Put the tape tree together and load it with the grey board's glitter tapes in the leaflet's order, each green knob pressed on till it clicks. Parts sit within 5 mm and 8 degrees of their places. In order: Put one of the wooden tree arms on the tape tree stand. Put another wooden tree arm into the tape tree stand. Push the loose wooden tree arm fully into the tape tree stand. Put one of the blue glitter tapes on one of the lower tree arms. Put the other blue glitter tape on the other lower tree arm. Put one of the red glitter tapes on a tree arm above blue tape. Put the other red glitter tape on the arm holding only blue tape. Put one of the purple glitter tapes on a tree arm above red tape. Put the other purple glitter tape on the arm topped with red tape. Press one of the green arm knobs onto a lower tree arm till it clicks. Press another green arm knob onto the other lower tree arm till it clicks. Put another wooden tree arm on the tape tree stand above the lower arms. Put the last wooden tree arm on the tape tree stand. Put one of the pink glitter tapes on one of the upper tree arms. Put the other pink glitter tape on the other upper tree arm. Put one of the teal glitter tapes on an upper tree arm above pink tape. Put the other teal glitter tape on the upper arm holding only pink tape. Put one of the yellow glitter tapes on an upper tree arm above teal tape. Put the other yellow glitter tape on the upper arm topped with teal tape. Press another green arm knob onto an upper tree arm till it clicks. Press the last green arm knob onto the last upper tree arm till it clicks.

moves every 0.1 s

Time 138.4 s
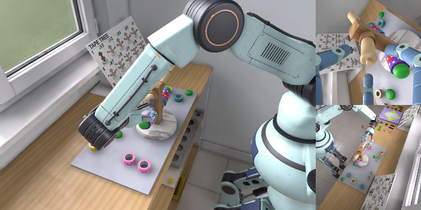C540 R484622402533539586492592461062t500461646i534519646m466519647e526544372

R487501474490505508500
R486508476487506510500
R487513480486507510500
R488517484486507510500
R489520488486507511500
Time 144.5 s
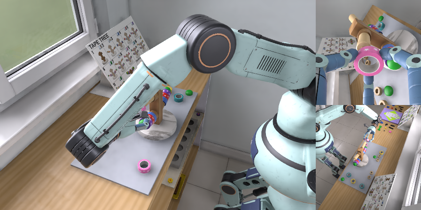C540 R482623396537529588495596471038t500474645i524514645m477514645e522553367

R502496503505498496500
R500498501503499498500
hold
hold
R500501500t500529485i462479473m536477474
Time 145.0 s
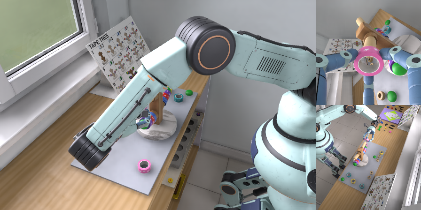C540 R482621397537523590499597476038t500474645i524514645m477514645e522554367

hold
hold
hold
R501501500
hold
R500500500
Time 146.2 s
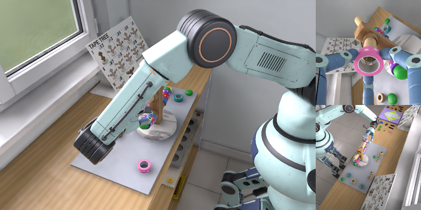C540 R484622401536526590498596473038t500474645i523514645m477514645e523551369

R506505515
R508506519
R509506521
R509506521
R508506518
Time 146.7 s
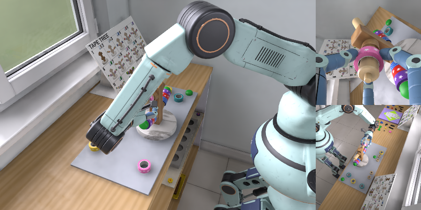C540 R488626412536525590498596473038t500474645i523514645m477513645e523549374

R506505515
R505503511
R503502508
R501501504
hold
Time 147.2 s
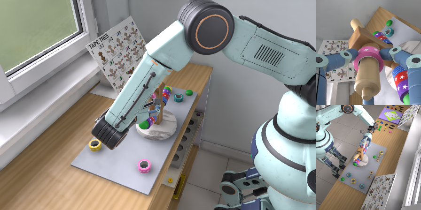C540 R490627416536526590498596473038t500474645i523514645m477513645e523548377

hold
R501501502t500515494i479488490m520488490
Rt500499500i499500500m501500500
Rt500498500i502501500m498501500
Rt500496500i503502500m497502500
Rt500491500i507504500m492505500
Rt500489501i509505501m491505501
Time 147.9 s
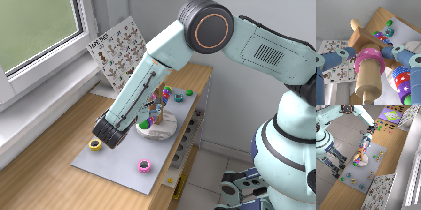C540 R490627416536526590498596473051t500466645i529517646m471517646e523548377

Rt500493501i507504501m493504501
Ri504502501m497502501
R498498496i501500500
R495496488
R491494479
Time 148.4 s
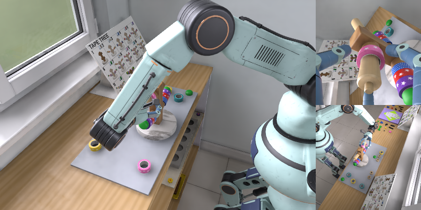C540 R489626413536526590498596473062t500461646i534520646m466520647e523548376

R488491473
R488490471498501501500
R489491472496503504500
R490493473493504507500
R493498476489506509500
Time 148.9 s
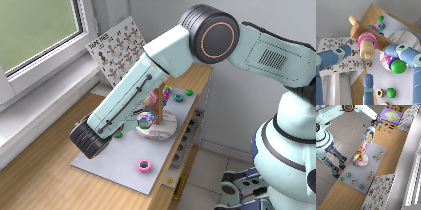C540 R483622398538536586490593466062t500461646i534520646m466520647e524549369

R495503477487507511500
R496507478486508512500
R498512479486508512500
R500516481486508512500
R501518484486507512500
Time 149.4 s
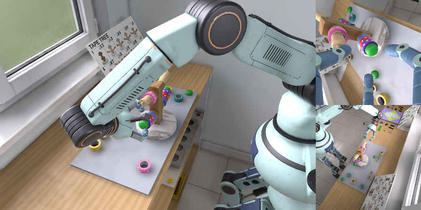C540 R482629385538564567464577447062t500461646i534519646m466520647e526544369

R501520486486508512500
R502521488486508512500
R503523489486508512500
R504523491486508512500
R504523494486508512500
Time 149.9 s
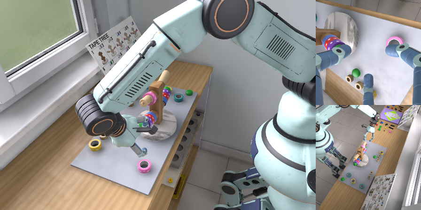C540 R483642379529585543442552438062t500461646i534519646m466520647e530538374

R504523496486507512500
R504523496485507512500
R504522497485508513500
R504520499486508512500
R504519500486507512500
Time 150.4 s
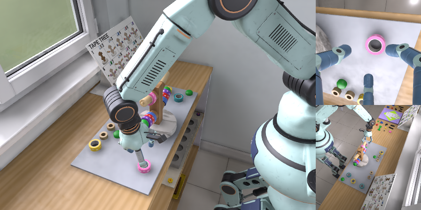C540 R485654376513598517425521438062t500461646i534519646m466520647e534531381

R504517500487506511500
R503513500489506509500
R502507501491505507500
R501503501494503505500
hold
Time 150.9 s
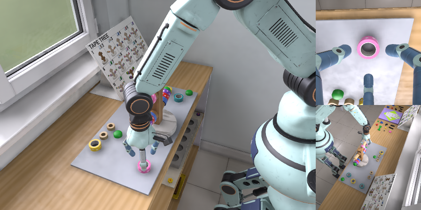C540 R486659376500600500418500443062t500461646i534519646m466520647e536528387

hold
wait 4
R500499499
hold
hold
hold
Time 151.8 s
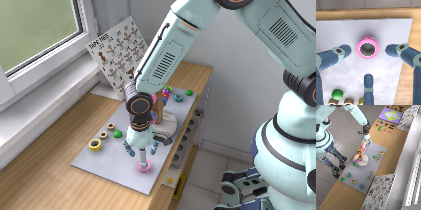C540 R485659376500600500418500443062t500461646i534519646m466520647e536527387

R500507501
R500515501
R500520501
R500522501
R500520501
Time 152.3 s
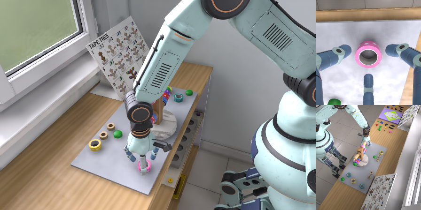C540 R485667376500600500418500443062t500461646i534519646m466520647e532532387

R501516500
R501510500
hold
hold
Rt500505500i495497500m505497500
Rt500511500i490494500m510494500
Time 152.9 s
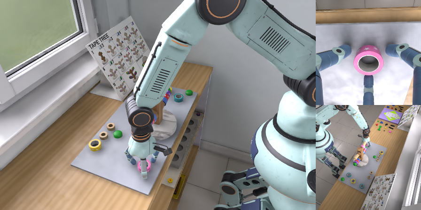C540 R485671377500600500418500443061t500462646i533519646m467520647e530535386

Rt500511500i490494500
Rt500502500i499499500m501499500
Rt500510497i487493495m513492495
Rt500522491i472484485m528483485
Rt500533482i461478472m539477472
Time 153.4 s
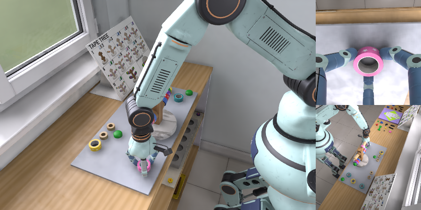C540 R486671376500600500418500443039t500473646i524514645m476514646e530535386

Rt500531483i463479473
R500499500i463479474m537479474
R500493500
R500485500
R503477501496502501500
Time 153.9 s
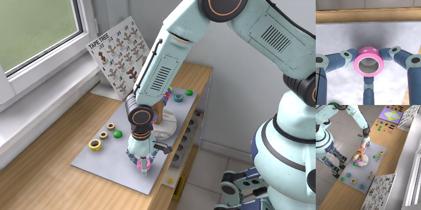C540 R486668377500600500418500443038t500474645i523514645m477514645e532533387

R508472504490504501500
R517466510486505501500
R527464516484506502500
R534465522483506502500
R538468527482506502500
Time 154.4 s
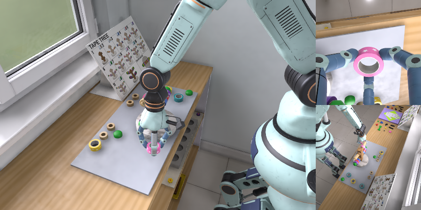C540 R497650382496597476413485452038t500474645i523514645m477514645e547518397

R538472531483506501500
R537475535484506501500
R536477538484506501500
R534478542484506502500
R530480545484506501500
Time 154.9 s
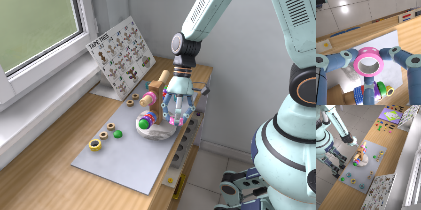C540 R516637401488586450410469470038t500474645i523514645m477515645e563510410

R527481548484505501500
R522483551485505501500
R518485553485505501500
R512486555485505501500
R506488555485505501500
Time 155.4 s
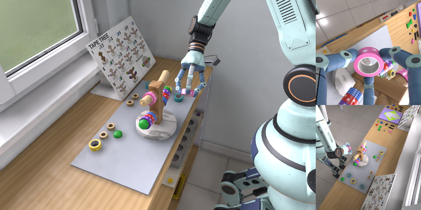C540 R526626428479568429409460489038t500474645i523514645m477515645e567515429

R499490555485505501500
R493491556485506501500m536477473
R486493555485506501500
R480495550484506501500
R475499540484506502500
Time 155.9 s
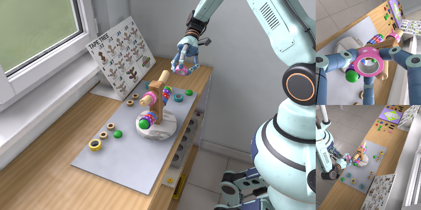C540 R520621456470545416410458510038t500474645i523514645m476514645e566534451

R473502527486505502500
R477504511488504501500
R484506498491504501500
hold
R498502498
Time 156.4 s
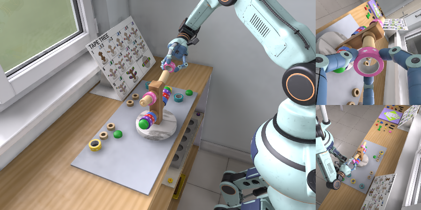C540 R510621462463529412412459524038t500474645i523514645m476514645e562547459

hold
hold
R497502494
R494504489
R494505487
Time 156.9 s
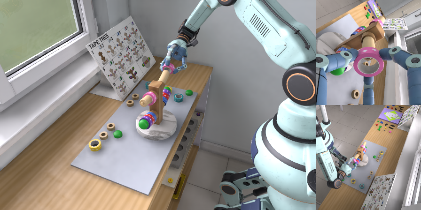C540 R509622459463529412412459524038t500474645i523514645m476514645e561546458

R495504488
R493505485
R492506482
R491506479
R491507478
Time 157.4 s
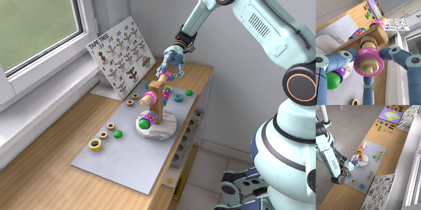C540 R505625450463529412412459524038t500474645i523514645m476514645e557545454

R492506482
R493505485
R495503489
R497502493
hold
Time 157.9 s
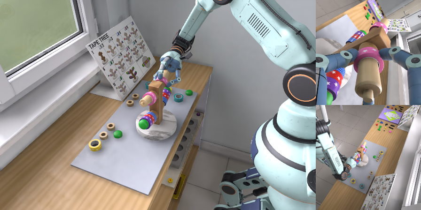C540 R502628443463529412412459524038t500474645i523514645m477514645e555544452

R499501498
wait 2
Rt500516494i479488490m521488490
Rt500501500i499500500m501500500
Rt500498500i501501500m498501500
Rt500496500i503502500m497501500
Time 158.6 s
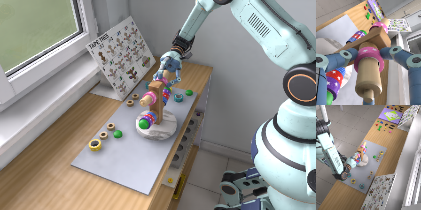C540 R502628443463529412412459524041t500472645i525515646m475515646e555544452

Rt500491500i508504500m492504500
Rt500488501i509505501m491505501
Rt500492501m493503501
Ri503502501
R502498504
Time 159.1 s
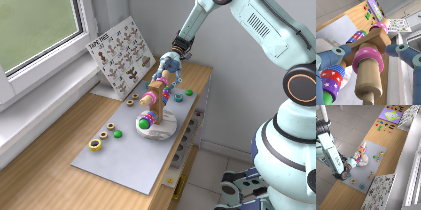C540 R501628443463529412412459524062t500461646i534520647m466519646e555544451

R505496511
R508493519
R511491525
R512490527501500499500
R512491527502500498500
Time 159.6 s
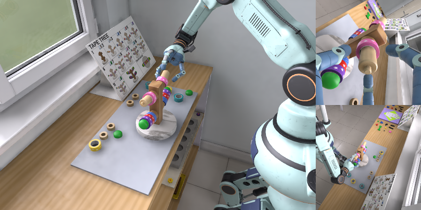C540 R506624453463530412412460524062t500461646i534520647m466519646e559544455

R511492525505501497500
R510496522511503494500
R509500518514504491500
R510504516515504490500
R511509516515504490500
